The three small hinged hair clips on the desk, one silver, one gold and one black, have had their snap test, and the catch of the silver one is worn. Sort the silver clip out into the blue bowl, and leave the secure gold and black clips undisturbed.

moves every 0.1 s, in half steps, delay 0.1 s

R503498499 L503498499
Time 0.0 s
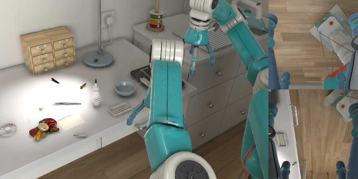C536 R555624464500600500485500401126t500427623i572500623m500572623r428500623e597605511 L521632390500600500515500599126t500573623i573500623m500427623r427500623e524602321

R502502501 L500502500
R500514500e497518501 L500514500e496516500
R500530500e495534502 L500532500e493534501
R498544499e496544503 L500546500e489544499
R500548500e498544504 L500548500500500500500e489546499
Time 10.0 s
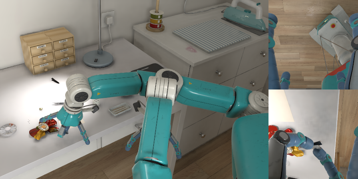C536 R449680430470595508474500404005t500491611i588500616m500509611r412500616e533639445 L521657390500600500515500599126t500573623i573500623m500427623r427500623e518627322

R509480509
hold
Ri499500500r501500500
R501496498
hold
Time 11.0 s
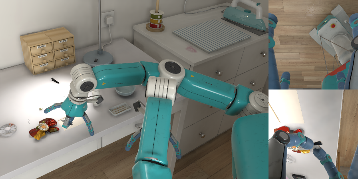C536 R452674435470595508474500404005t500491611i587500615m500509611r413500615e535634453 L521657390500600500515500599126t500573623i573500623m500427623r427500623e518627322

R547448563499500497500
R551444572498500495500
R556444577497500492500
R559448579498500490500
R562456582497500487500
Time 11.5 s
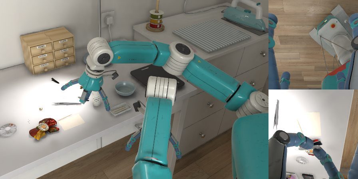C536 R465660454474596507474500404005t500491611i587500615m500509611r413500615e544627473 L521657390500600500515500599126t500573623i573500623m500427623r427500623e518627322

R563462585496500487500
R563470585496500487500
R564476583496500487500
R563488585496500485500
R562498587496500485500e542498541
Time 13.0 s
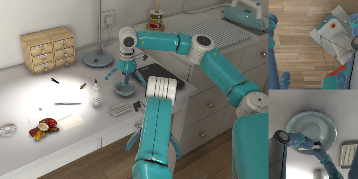C536 R499678503500600500474500403005t500491611i587500615m500509611r413500615e571633505 L521657390500600500515500599126t500573623i573500623m500427623r427500623e518627322

hold
hold
R507508499
R513520500
R512526499
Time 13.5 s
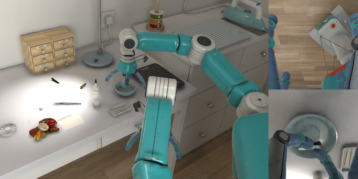C536 R500680503500600501474500404005t500491611i587500615m500509611r413500615e572634505 L521657390500600500515500599126t500573623i573500623m500427623r427500623e518627322

R507526499
R503520499498500499500
R503512499
R501504498
hold
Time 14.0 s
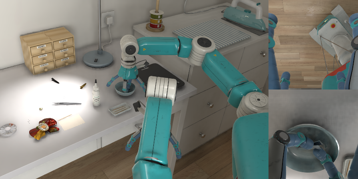C536 R501686502500600500474500404005t500491611i587500615m500509611r413500615e573636507 L521657390500600500515500599126t500573623i573500623m500427623r427500623e518627322

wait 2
Rt500501499m500498499
Rt500500501m500499500
Rt500498500m500502500
Rt500497500m500503500
Rt500496500m500504500
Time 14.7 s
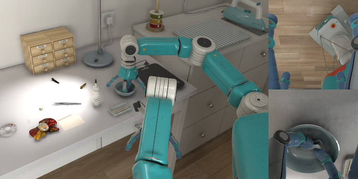C536 R501686503500600500474500404005t500490612i587500615m500509611r413500615e573636507 L521657390500600500515500599126t500573623i573500623m500427623r427500623e518627322

Rt500497500i504500498r496500498
hold
Ri503500498m500503500r497500498
R502492501
R501480498
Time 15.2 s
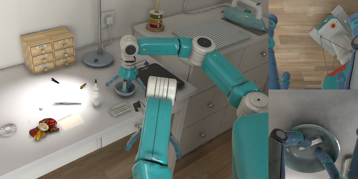C536 R501686502500600500474500404011t500487611i591500613m500512611r409500613e573636507 L521657390500600500515500599126t500573623i573500623m500427623r427500623e518627322

R501464498i499500500r501500500
R500446500m500500501
R502430501i508500494m500499500r492500494
R506414496i511500491r489500491
R513412493
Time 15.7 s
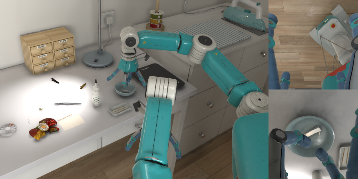C536 R501675503500600500474500404014t500487611i586500617m500514611r414500617e572633505 L521657390500600500515500599126t500573623i573500623m500427623r427500623e518627322

R519422489i506500495r494500495e509468491
R525440486
R530456484i502500498r498500498
R524472487
R513488493
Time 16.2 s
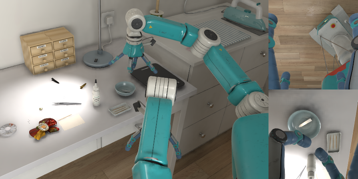C536 R506657500500600500474500404013t500487611i596500609m500513611r404500609e575626504 L521657390500600500515500599126t500573623i573500623m500427623r427500623e518627322

Ri502500498r498500498
hold
hold
hold
hold
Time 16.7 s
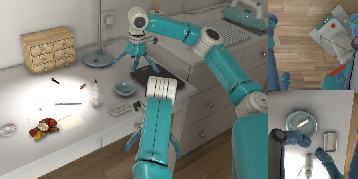C536 R508656499500600500474500404013t500487611i595500610m500513611r405500610e576625504 L521657390500600500515500599126t500573623i573500623m500427623r427500623e518627322

hold
hold
hold
hold
hold
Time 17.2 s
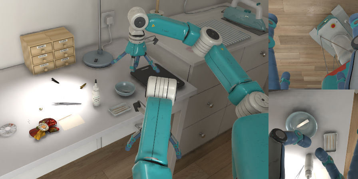C536 R508656499500600500474500404013t500487611i595500610m500513611r405500610e576625504 L521657390500600500515500599126t500573623i573500623m500427623r427500623e518627322

done
